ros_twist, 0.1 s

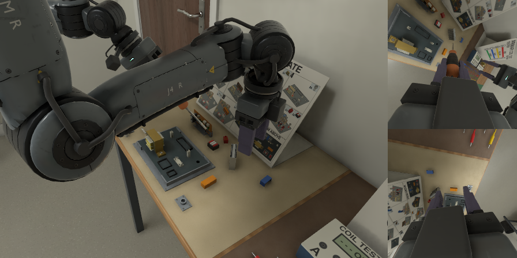R 398 -270 233, 0 0 -100, -94 -33 0, 52. L 334 -13 258, 44 -47 -77, 33 -71 62, 28. Base. Camera 47 -577 630, 43 65 -63, 84 -55 0

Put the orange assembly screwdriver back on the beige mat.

right_twist: {linear: {x: 0.000, y: 0.000, z: 0.000}, angular: {x: 0.00, y: 0.00, z: 0.00}}
right_gripper: {position: 0.052}
left_twist: {linear: {x: 0.014, y: -0.109, z: -0.054}, angular: {x: -0.43, y: -0.46, z: 0.08}}
left_gripper: {position: 0.000}
cmd_vel: {linear: {x: 0.000, y: 0.000}, angular: {z: 0.00}}
